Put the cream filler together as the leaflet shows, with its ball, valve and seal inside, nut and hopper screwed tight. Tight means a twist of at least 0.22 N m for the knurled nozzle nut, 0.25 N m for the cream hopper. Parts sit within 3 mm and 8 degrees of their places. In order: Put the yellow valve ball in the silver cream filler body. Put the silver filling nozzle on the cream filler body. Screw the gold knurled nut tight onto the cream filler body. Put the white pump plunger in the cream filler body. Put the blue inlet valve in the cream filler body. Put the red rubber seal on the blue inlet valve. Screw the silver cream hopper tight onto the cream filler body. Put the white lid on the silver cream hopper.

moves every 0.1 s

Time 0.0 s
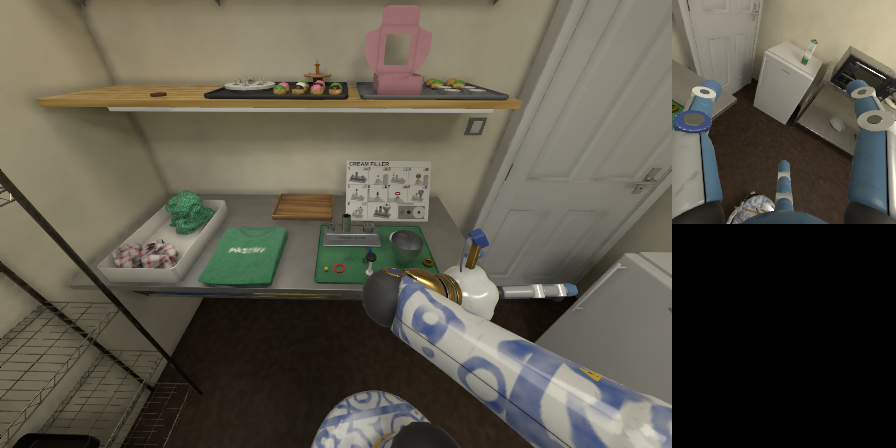C536 R573584320591529530526517405142t500418647i571541647m429541647e561546237

hold
B502499500
B508498500
B517495500
B526493500
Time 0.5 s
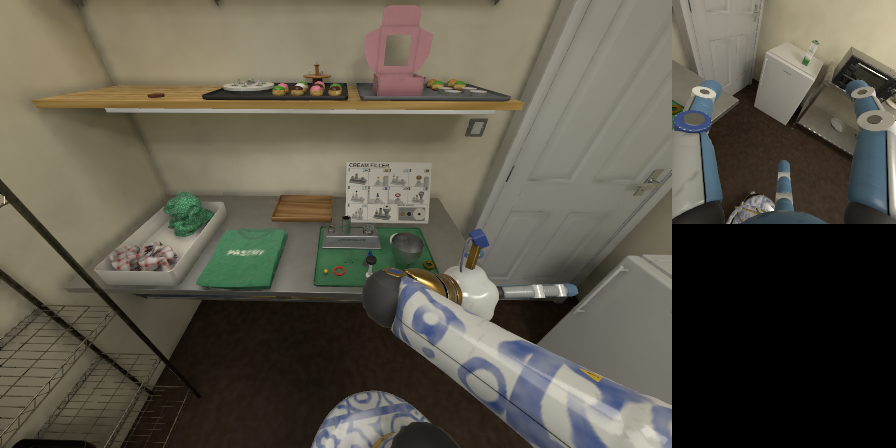C536 R573584320591529530526517405142t500418647i571541647m429541647e561546236

B533491500
B539489499
B544487499
B548486500
B551486500
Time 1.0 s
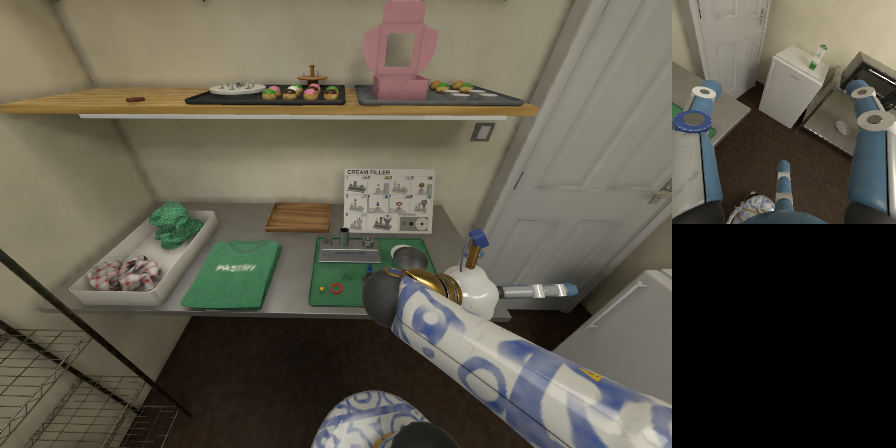C536 R573584320591529530526517405142t500418647i571541647m429541647e561546234

B552485500
B550486499
B547486499
B543488500
B538489500
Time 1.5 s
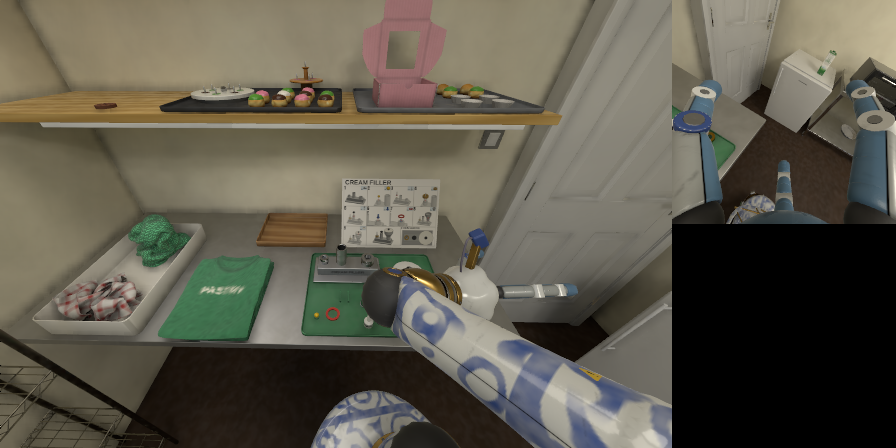C536 R573584320591529530526517405142t500418647i571541647m429541647e561546234

B531491500
B523493500
B514496500
hold
hold
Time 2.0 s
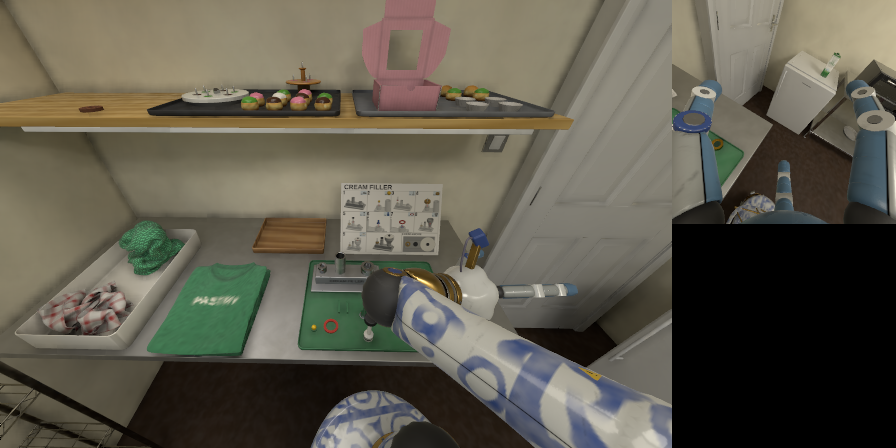C536 R573584320591529530526517405142t500418647i571541647m429541647e561546237

hold
hold
hold
hold
hold
R497499502
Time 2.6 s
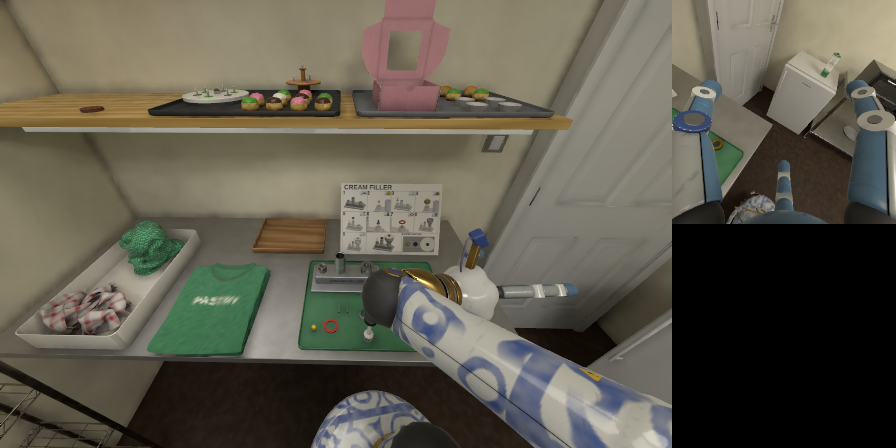C536 R573584320591529530526517405142t500418647i571541647m429541647e561546237

R491498505e489495504
R483497511501499500500e478490507
R474499517501498500500e469486512
R466504524500497501500e462483520
R458513531499496503500e457482529
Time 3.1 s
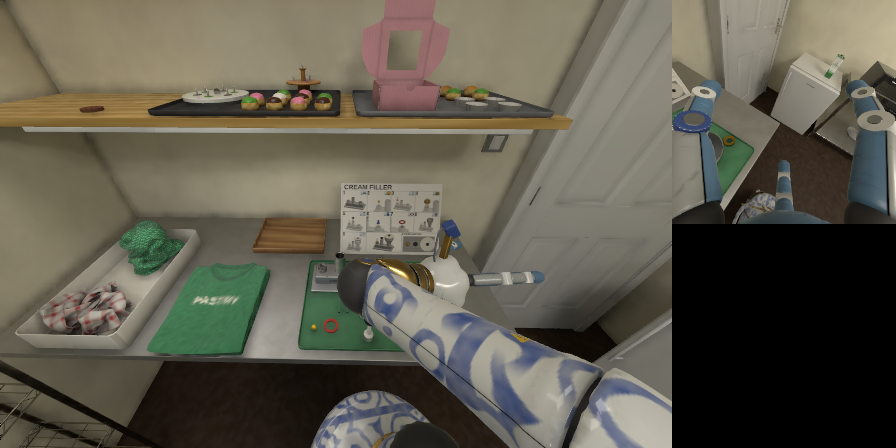C536 R563584327590529532528518406142t500418647i571541647m429541647e549540243

R451525537497495507500e455484539
R445540541494494511500e458487549
R442555542491495516500e464492559
R440568538489496522500e474497565
R438576531488497528500e487502568
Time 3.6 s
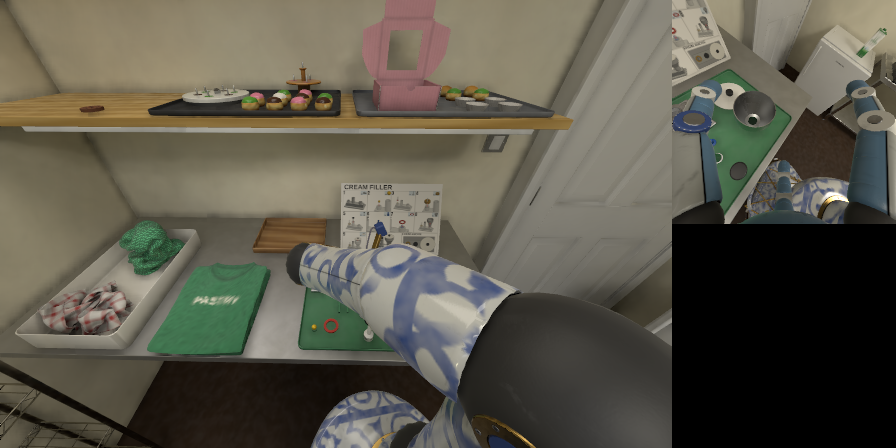C536 R534607346580551533531512406142t500418647i571541647m429541647e528534270

R435576522488500532500e499507567
R434568514488503536500e511512562
R433555508488506538500e520515555
R436538505489508537500e527517546
R443521504491509534500e529517537
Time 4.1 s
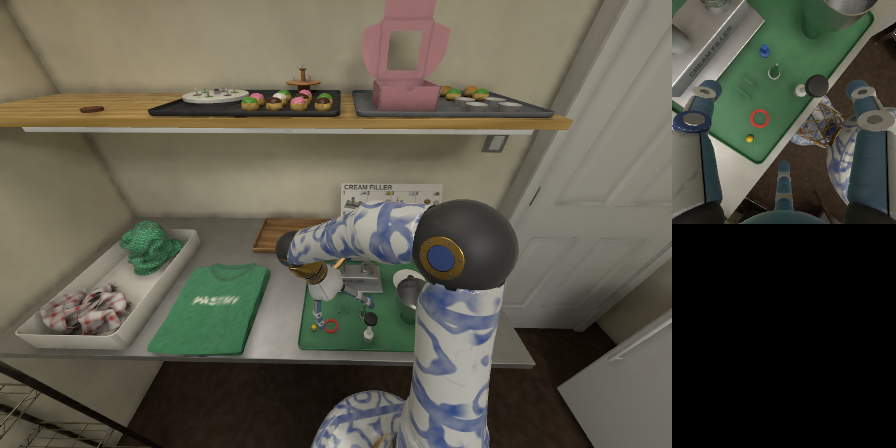C536 R500639352538591513518506402142t500418647i571541647m429541647e533541303

R452508505493509531500e530515527
R463500505494508525500e526512520
R475497504496505518500e519510513
R486497502498503510500e512506506
hold
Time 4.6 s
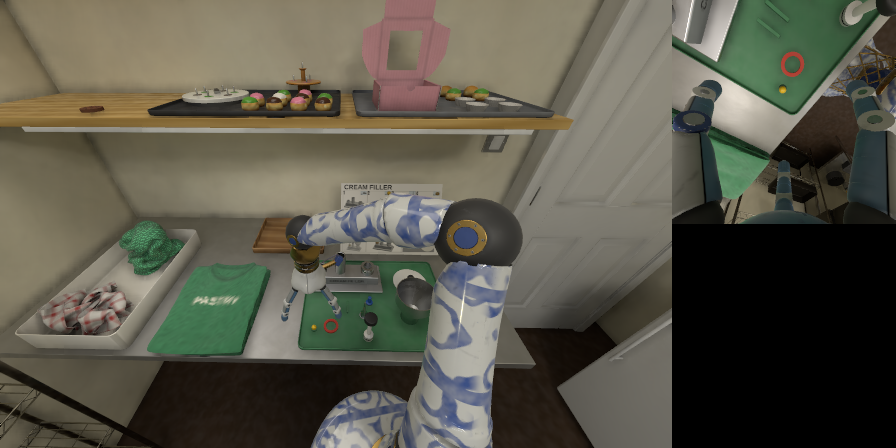C536 R482640353503600501505501400142t500418647i571541647m429541647e544547313

R499499500
hold
hold
R500504500500501500500t500504500i496498500m504498500
R500510500500502500500t500510500i491495500m509495500
R500519500500503500500t500512500i490494500m510494500
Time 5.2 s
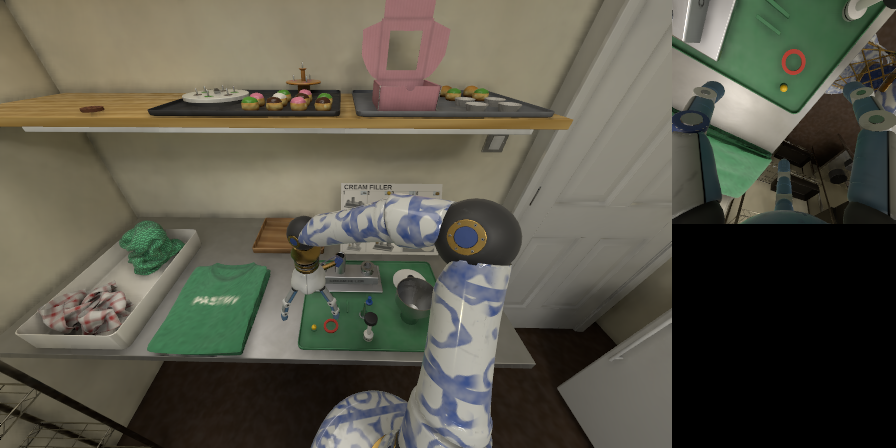C536 R482642353503600501503501400137t500423647i566538647m434538647e544548314

R501527501500504500500t500510500i491495500m509495500
R500534501t500507500i491495500m509495500
R499537501t500505500i491495500m509495500
R499535500t500505500i491495500m509495500
R500530500t500506500i491495500m509495500
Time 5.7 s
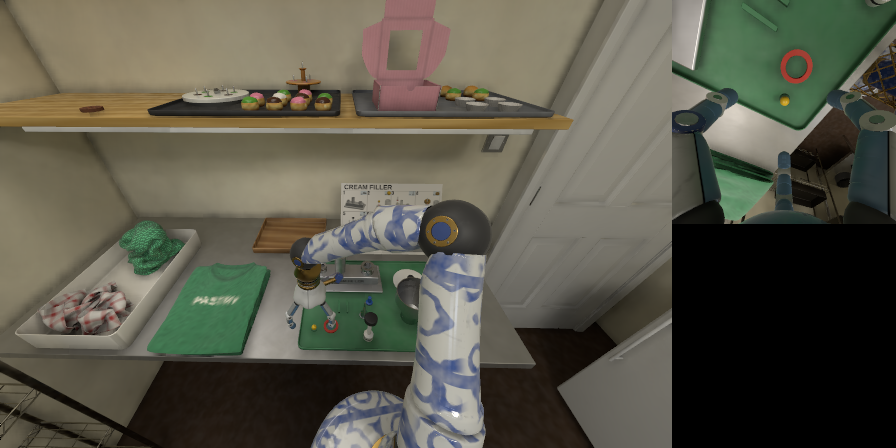C536 R482659354503600500500500400106t500436647i552530647m448530647e541553322

R501521500t500507500i491494500m509494500
R501513500t500508500i490494500m510494500
R500506499t500508500i490494500m510494500
Rt500508500i490494500m510494500
Rt500508500i489494500m511494500
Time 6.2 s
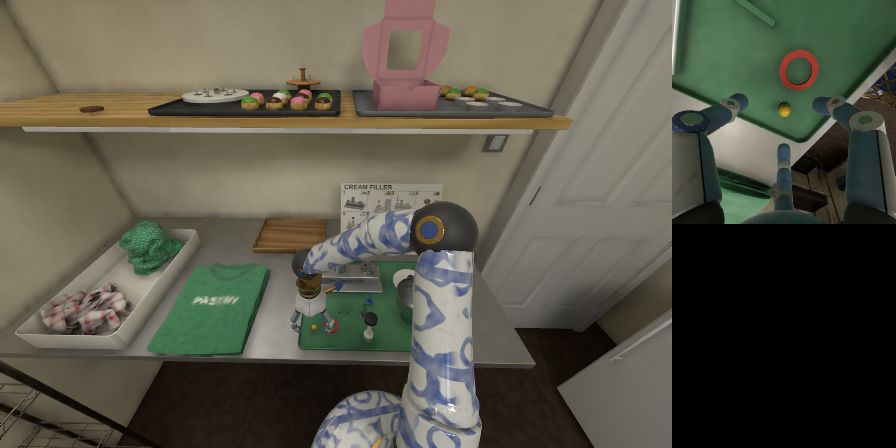C536 R482666353503600500500500400076t500448647i538521647m462522647e540556325

Rt500508500i489494500m511494500
Rt500511500i489494500m511494500
Rt500512500i489494500m511494500
Rt500513499i495497499m505497499
Rt500513499i495497499m505497499
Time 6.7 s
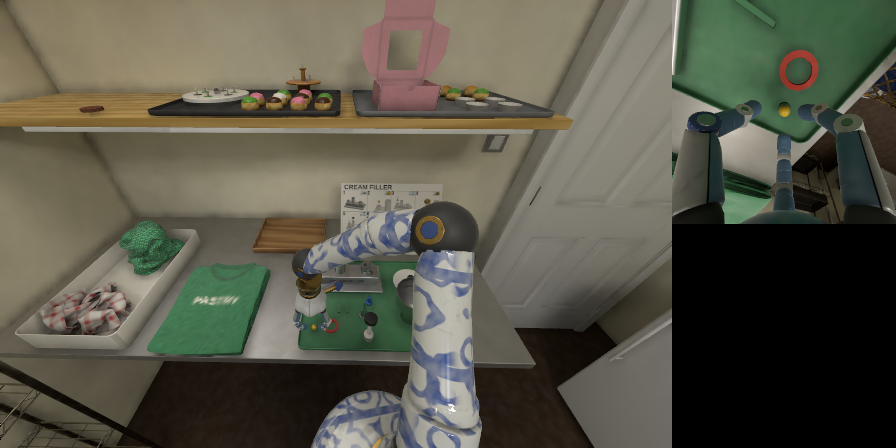C536 R482666353503600501500501400042t500465647i523513647m478513647e540556325

Rt500512500
Rt500507497i488493495m512493495
Rt500501500i499500500m501499500
R501501500t500501500i499500500m501500500
R501506500t500512497i490494495m510494495
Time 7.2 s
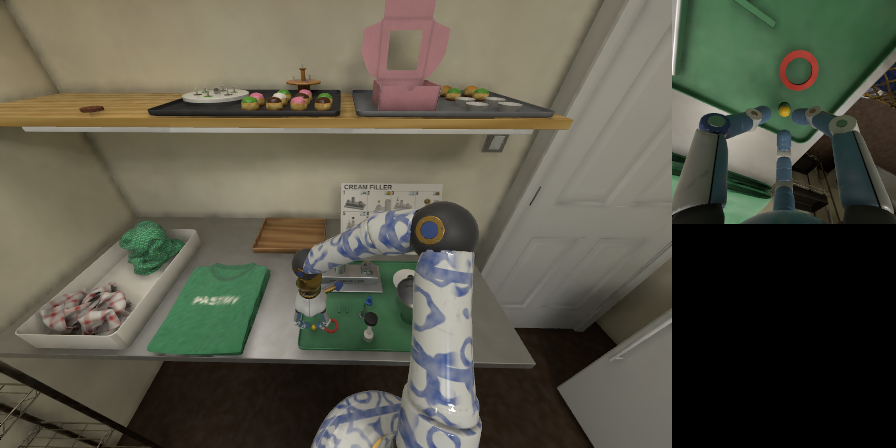C536 R482666354503600501500501400027t500475646i517510645m483510645e540556325

R502512500t500500501i503501502m497502502
R502515500t500501500i500500501m499500500
R501515500t500498502i504502503m496502503
R501510500t500503501i498499501m501499501
R500505500t500503501
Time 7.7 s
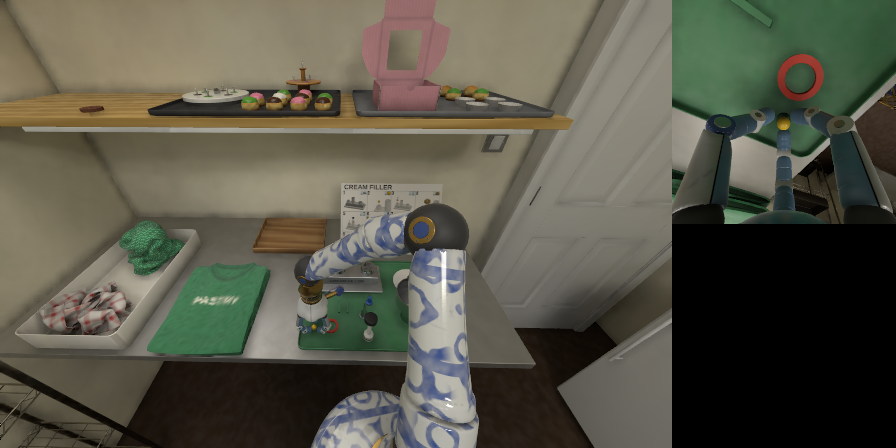C536 R483672354503600500500500400022t500480646i515509646m484509646e538559328

Rt500504501i497498501m503498501
Rt500505500i496498500m499501500
Rt500506500i496498500
Rt500506500i495497500
R500498500t500506500i495497500
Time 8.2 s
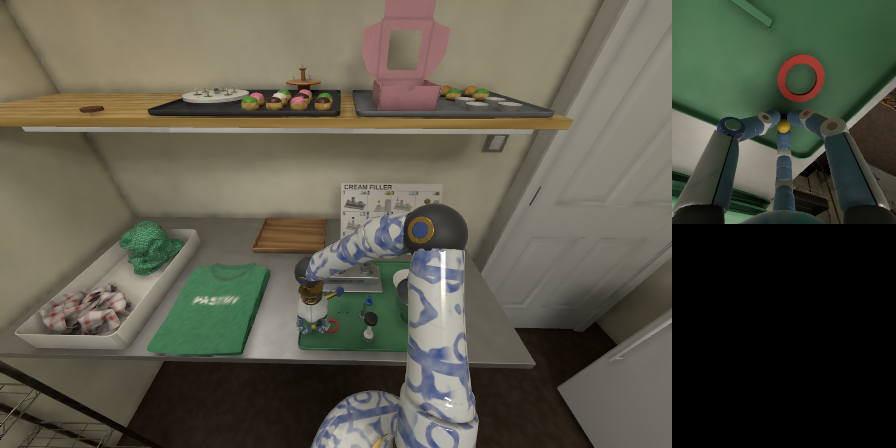C536 R483673354503600501500501400014t500487647i511506647m484510646e538559328

R500492500t500502499i498499499m502499500
R500482500t500504497i494497496m507496497
R501468504500502500500t500505496i492496494m511494495
R502457511500504500500t500504497m510494495
R502455525500507500500t500505498m510494495
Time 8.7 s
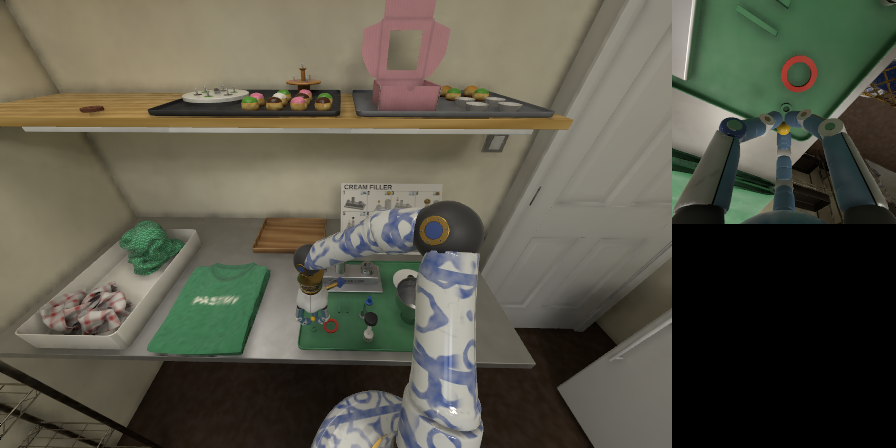C536 R483661356502600501497501400010t500489646i509505646m484509646e541554323

R503460538500511500500t500506498i492497496m511494495
R504474551499515500500t500507497i491497495m512494494
R505488559499518500500i490497495
R505497564500519500500m512493494
R505501564501519500500m511493494
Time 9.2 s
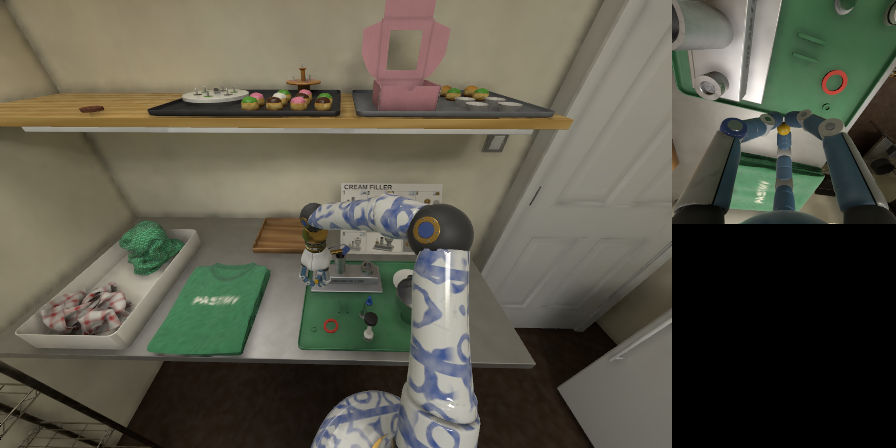C536 R484649381502600499471500404009t500490646i509505645m485509646e540560329

R504504557501517500500
R504507547501514499500
R503506533501510499500
R502504521502506500500i490498495
R501502510502503500500
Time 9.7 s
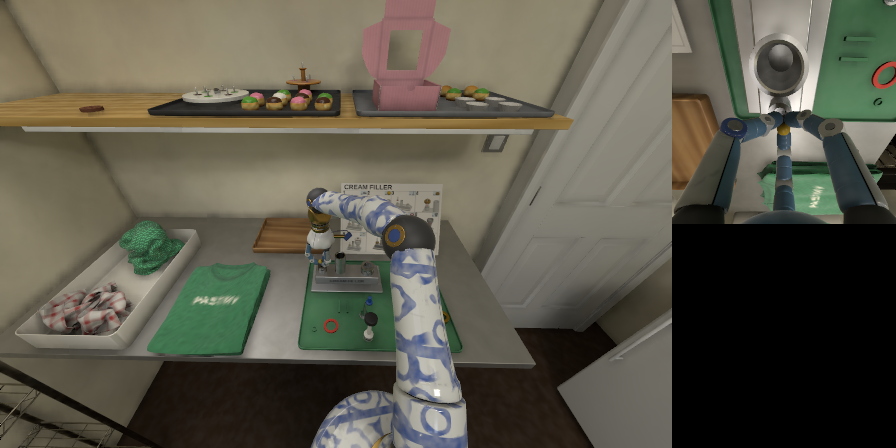C536 R485651403502600499451500413009t500490646i508505645m484509646e533573340

Rt500503499i494500498m508495497
hold
R500500501m509495495
Rm510494495
R500500500
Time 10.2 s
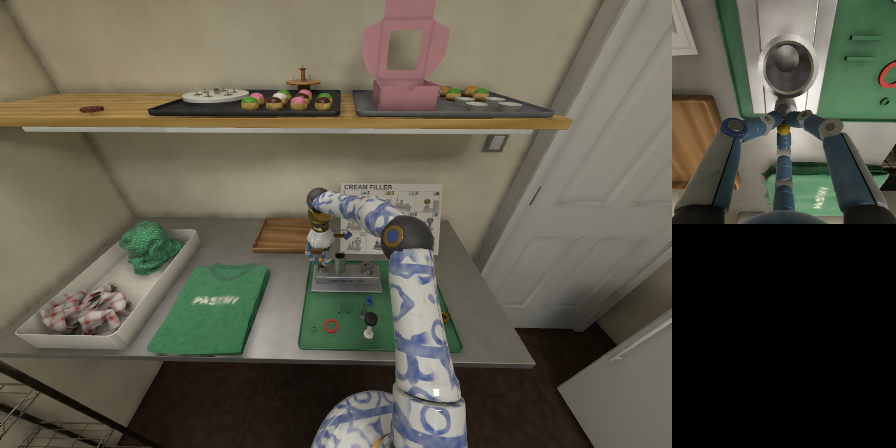C536 R485651404502600500450501413010t500489646i509506646m484509646e533573340

hold
hold
R501501500
R502502499e504502502
R503503499
R503502499
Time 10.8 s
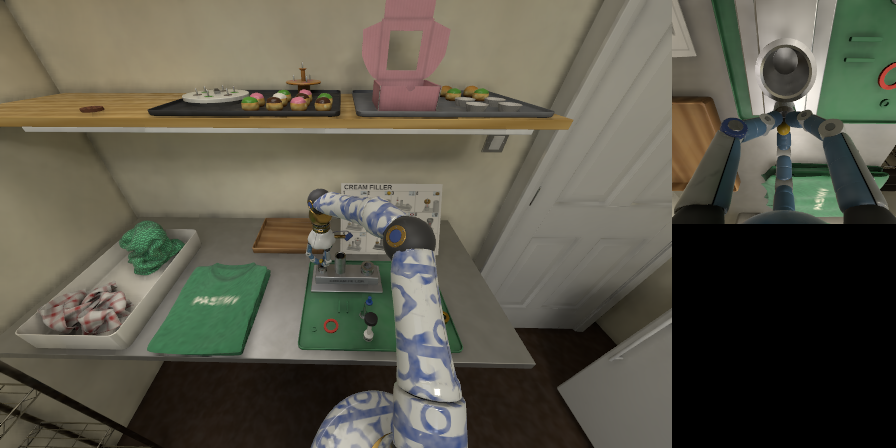C536 R486652403502600500450501413010t500489646i509506646m484509646e534574340

Rt499503498m511494494
R501500500
hold
Rt499503498m510495495
hold
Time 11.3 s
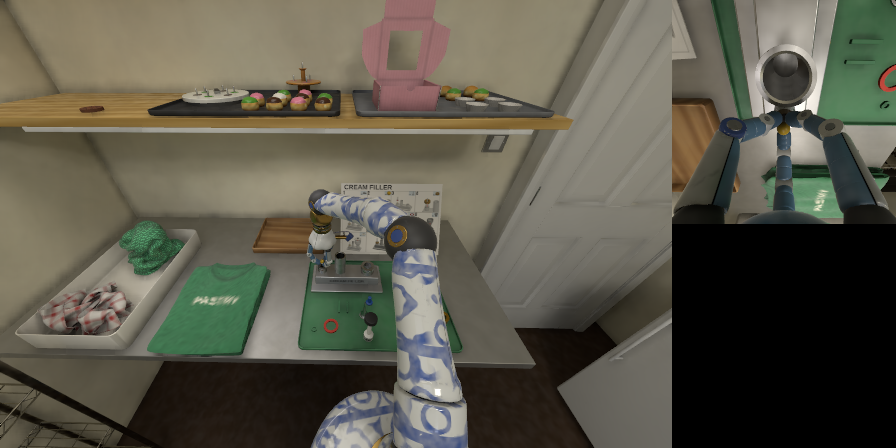C536 R487652403502600500450501413010t500489646i509505646m485509646e534573340

hold
R500501500
R500504500
R500507500
R500507499
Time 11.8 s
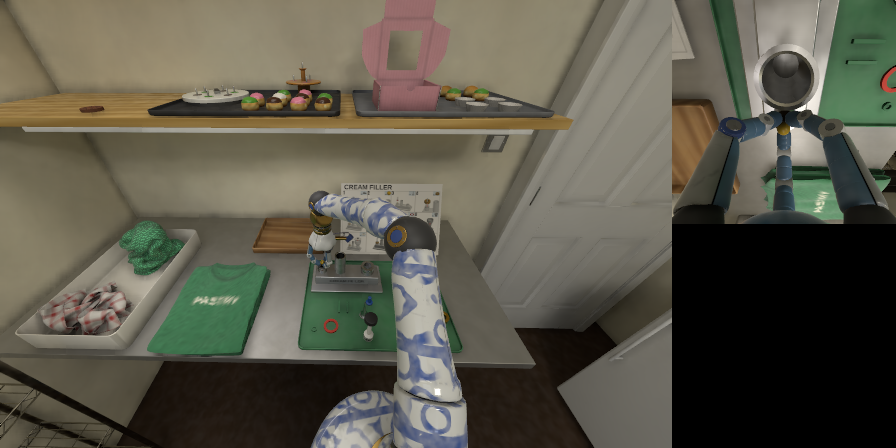C536 R487654404502600500450501413010t500489646i509505646m485509646e534574341

R500505499t499502499i495500498m508496496
R500505499t500501500i499500500m503499499
Rt500499500i501501500m500501500
Rm499501500
Rt500498500i502502500m498501500
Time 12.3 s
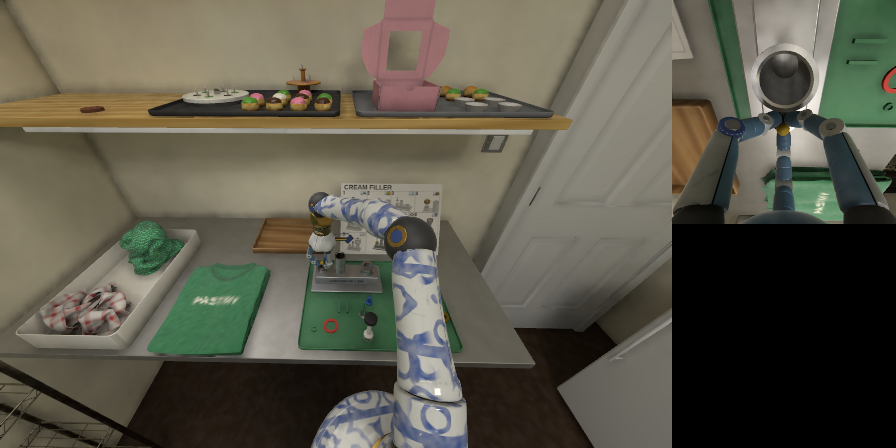C536 R486654404502600500450501413011t500488645i509505645m484509645e534574341

R500505500t500497501i503503501m498502501
Rt500492501i508505501m495504501
Rt500490502i510507502m493504502
Rt500490502i511507503m492505503
Rt500497501i512507504m490506504
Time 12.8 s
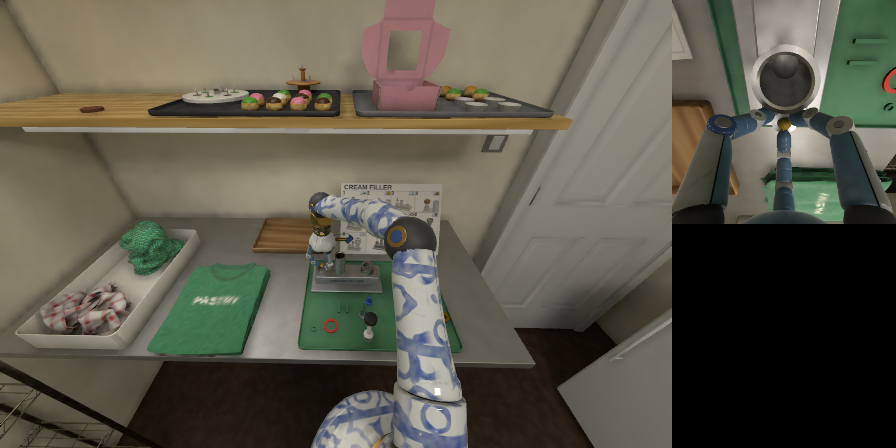C536 R487655404502600500450501413023t500478647i515509645m483510644e534574341

Ri511507504m490506504
Rt500501500i503501501m489507504
Ri497498500m488508505
Ri496497499m487508505
Rm486509505
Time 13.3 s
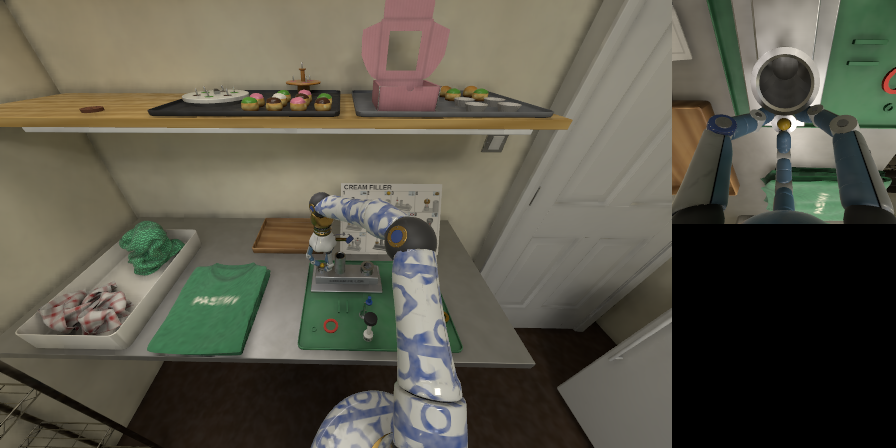C536 R487655404502600500450501413027t500478647i519511647m482510644e534574341

Rm485509506
Rm485510506
R499504499m484510506
R500500494m484510506
R502494487499498499500m484511506
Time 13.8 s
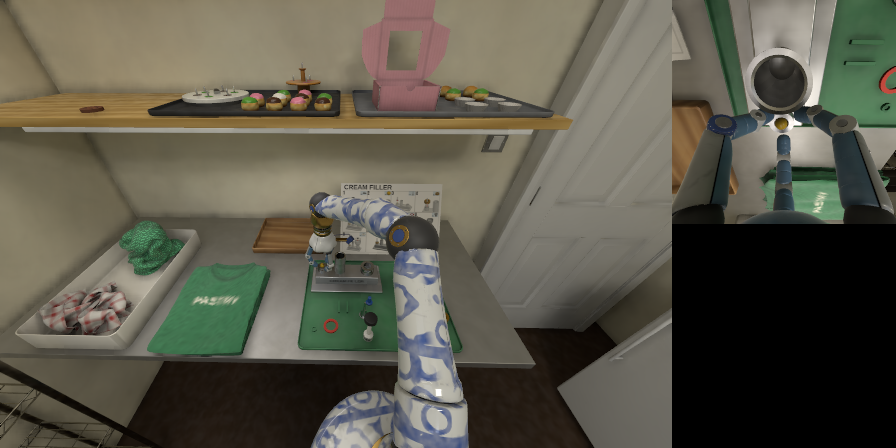C536 R487654402502600500450501413036t500478647i519511647m470517649e535573340

R507482475499494499500m494505502
R512467463500491500500m509495498
R517468461500488500500m513491497
R521478468499485500500m512492497
R529491473499483500500
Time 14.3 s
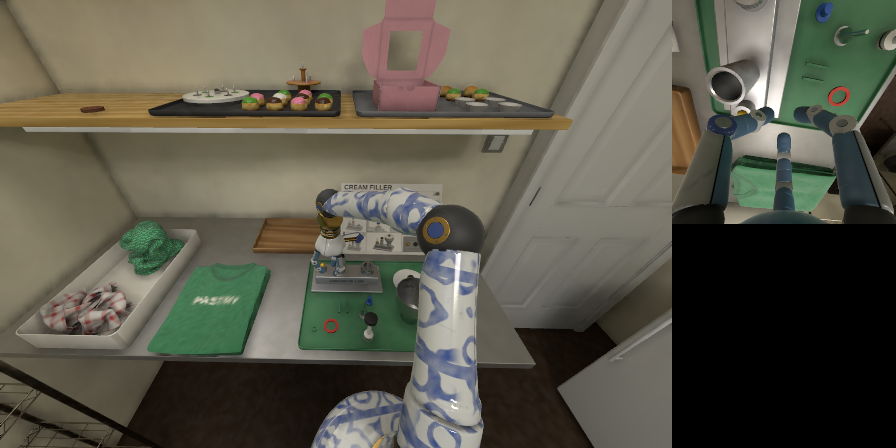C536 R496642386502600501469501405029t500479647i519511647m479512647e544558327

R538499471499482500500m504498499
R543507467499481500500e531486471
R544514465499482500500t500499500i501501500m500500499e531489471
R540519468499484500500t500493500i506503500m495503500
R533520473499487500500m494503500
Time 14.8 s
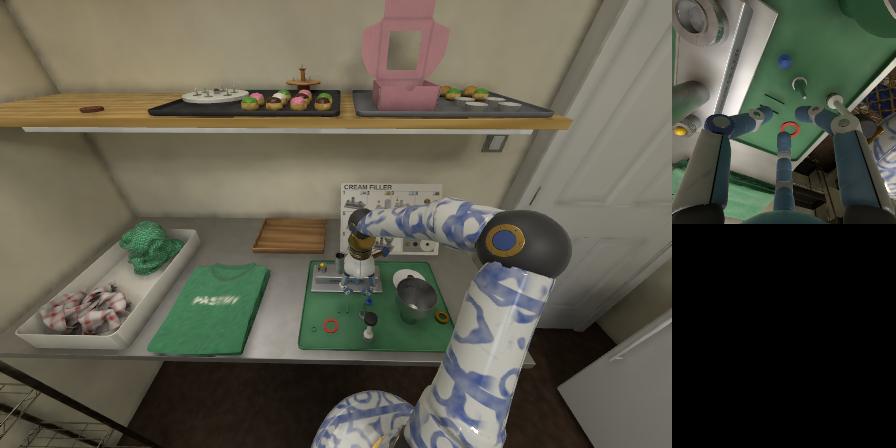C536 R517648370502600502499502400034t500475647i521512647m479512646e559551313

R523517481499490500500
R515512488499494500500
R508506494499497499500i501501500
hold
hold
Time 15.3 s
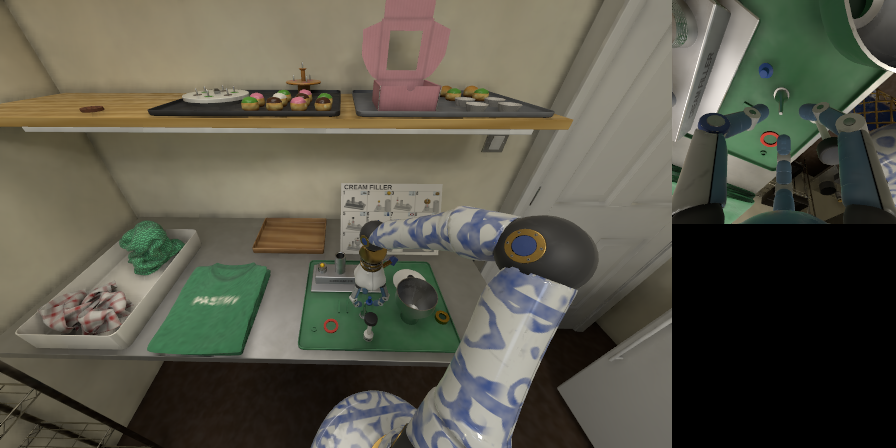C536 R523653365502600501508501400041t500472647i525514647m476514647e563551309

R500500500
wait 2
R500504501
R500508502
R499515503
R498520503
